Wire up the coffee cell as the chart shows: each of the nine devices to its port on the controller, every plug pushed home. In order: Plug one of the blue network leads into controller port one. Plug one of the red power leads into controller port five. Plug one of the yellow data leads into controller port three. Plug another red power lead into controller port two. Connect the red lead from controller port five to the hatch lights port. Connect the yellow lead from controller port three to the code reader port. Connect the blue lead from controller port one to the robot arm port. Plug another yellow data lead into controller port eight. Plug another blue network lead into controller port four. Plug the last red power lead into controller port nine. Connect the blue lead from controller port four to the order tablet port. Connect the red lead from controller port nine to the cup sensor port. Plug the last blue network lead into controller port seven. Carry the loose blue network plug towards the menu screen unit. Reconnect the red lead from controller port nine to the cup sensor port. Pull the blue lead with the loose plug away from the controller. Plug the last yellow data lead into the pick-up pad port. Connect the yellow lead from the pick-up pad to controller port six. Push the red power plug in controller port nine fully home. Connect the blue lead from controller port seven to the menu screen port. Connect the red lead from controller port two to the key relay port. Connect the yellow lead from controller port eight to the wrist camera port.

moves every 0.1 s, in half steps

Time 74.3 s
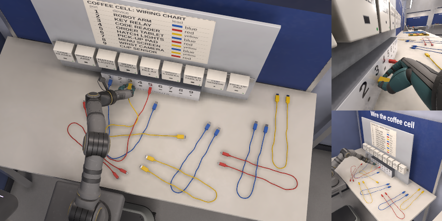C568 R458923448518566573597500476006t514526604i513551606m505538553e437848357

Rt500499500i500501500
Rt500498500i500502500
Rt500497500i500502500
Rt500496500i499504500
Rt500498500m500500502
Rt499499500m500500503
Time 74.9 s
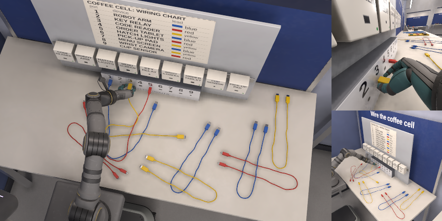C568 R458923448518566573597500476013t514522604i512557606m505538553e437848357

Ri500501500m500500504
R501500496500498500500m500499506
R499504489501496498500t499499501m500499505
R498504483503494500500m500500504
R498506483m500500502
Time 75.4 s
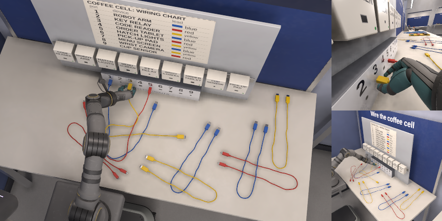C568 R458924446517565574597500477014t513521605i512558606m505537560e437847356

R499504489503496500500m500500502
R499502494501498498500
R500500497
hold
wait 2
R503496502t500506500i501493500
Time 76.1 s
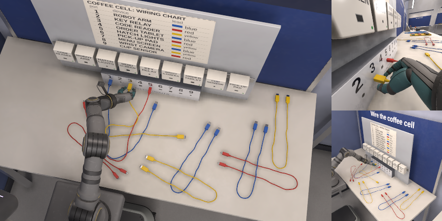C568 R457924445516564575598500479014t513520605i512558606m505536562e437846356

R504494505
Rt500506500i500493500
R500498503t500506500i500493500
Rt501507498i501492498
Rt502514495i503485494m500500497
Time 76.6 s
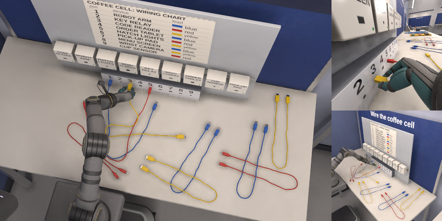C568 R458924445517564575598500479006t512526605i513551607m505537562e437846356

Rt503519493i504480491
hold
Rt502518493m500500497
hold
Rm500500497
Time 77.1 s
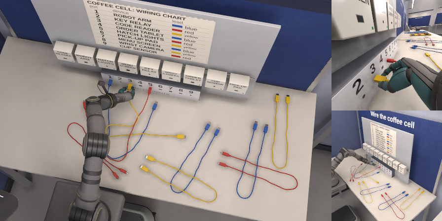C568 R458924445517564575598500478004t513527604i519550606m505537557e438846356

R498496503
Rt502518493m500500498
hold
R498496503m500500498
hold
Rt503518494i498481491m500501498
hold
R498496503t504521492i498478489
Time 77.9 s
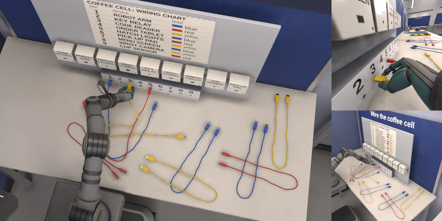C568 R458924445517565575598500478005t514527604i519550606m505538553e437846356

R495498504502502501500t505526488i500473485
R494498505500506503500t505527488i501472485
R494500508500506503500
R497498510i505473486
R499498512
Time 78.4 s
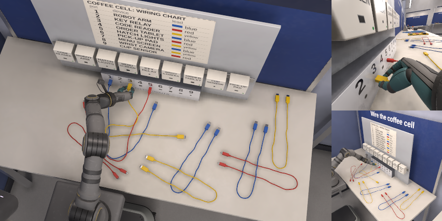C568 R457924446518565574597501475004t513527604i513550605m505538553e437847357

R501500516
R501500518
R503500520
R501500518
R499500517
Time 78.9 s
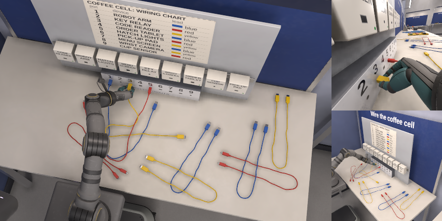C568 R457924447519565574597501475004t512528604i513551605m505538553e437848357

R499500514
hold
hold
R501500516500498497500t508527487i506471485
R501500518499496494500
hold
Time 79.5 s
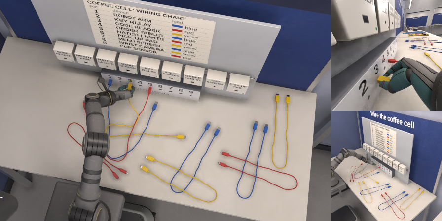C568 R458924448519565574597499475003t512529604i513552605m505538553e437848358

hold
hold
R501500516501498498500
R501500518
hold
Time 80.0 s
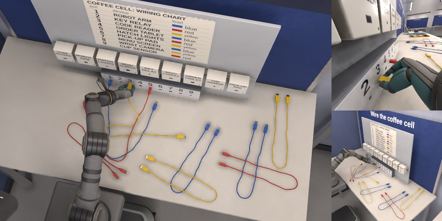C568 R458924449520565574597498476003t512529604i513552606m505538553e437849358

Ri507470484
hold
hold
R500502503500500500500
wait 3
R502500501
hold
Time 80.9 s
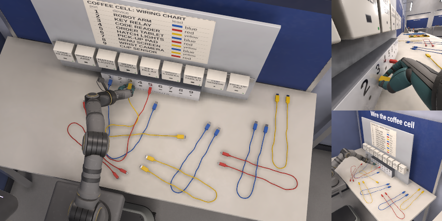C568 R458924448520565574597498476004t514529604i513551605m505538553e437849358

hold
hold
hold
R502500501
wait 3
Rt503517494i504480492
Rt500503499i500496499
Rt500499500i500501500
Rt501499500i500501500
Rt501499500i500501500
